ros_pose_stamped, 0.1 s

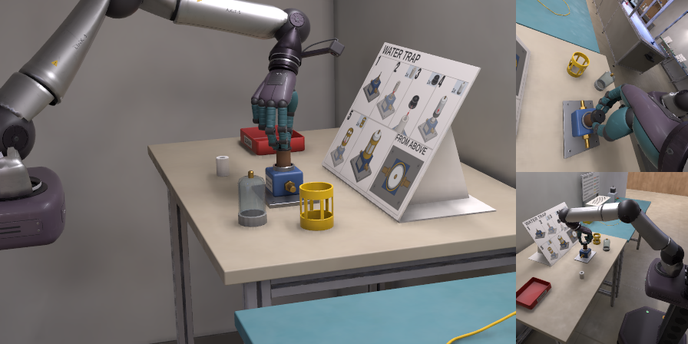R 582 1 112, 0 0 -100, -58 -82 0, 25, tips 15 26 124, 24 65 126, 6 67 125, -10 40 66, -22 39 59. Base. Camera 137 -1566 494, 23 94 -26, 97 -25 -3
pose: {position: {x: 0.5820, y: 0.0013, z: 0.1119}, orientation: {x: 0.953, y: -0.302, z: 0.001, w: 0.002}}
gripper: {position: 0.0252}
thumb: {thumb_x: 0.0151, thumb_y: 0.0258, thumb_z: 0.1244}
index: {index_x: 0.0236, index_y: 0.0654, index_z: 0.1259}
middle: {middle_x: 0.0061, middle_y: 0.0668, middle_z: 0.1252}
ring: {ring_x: -0.0098, ring_y: 0.0404, ring_z: 0.0661}
little: {little_x: -0.0216, little_y: 0.0390, little_z: 0.0594}
base: {forward: 0.0000, left: 0.0000, turn_left: 0.000}

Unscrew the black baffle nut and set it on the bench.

pose: {position: {x: 0.5824, y: 0.0014, z: 0.1123}, orientation: {x: 0.953, y: -0.302, z: 0.001, w: 0.001}}
gripper: {position: 0.0079}
thumb: {thumb_x: 0.0156, thumb_y: 0.0375, thumb_z: 0.1217}
index: {index_x: 0.0229, index_y: 0.0580, index_z: 0.1238}
middle: {middle_x: 0.0061, middle_y: 0.0605, middle_z: 0.1235}
ring: {ring_x: -0.0098, ring_y: 0.0404, ring_z: 0.0652}
little: {little_x: -0.0210, little_y: 0.0390, little_z: 0.0584}
